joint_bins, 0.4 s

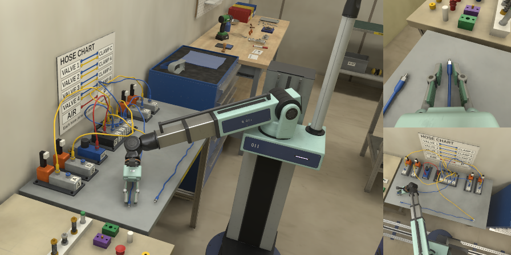R joints 58 73 103 103 58 -74 80, 553 -465 19, 75 34 -57, 41 -91 0, 24. Torso joints 706. Base. Camera 1712 33 1020, -86 -22 -46, -30 94 12

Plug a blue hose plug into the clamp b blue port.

128 128 128 128 127 128 128 0 128 128 128 128
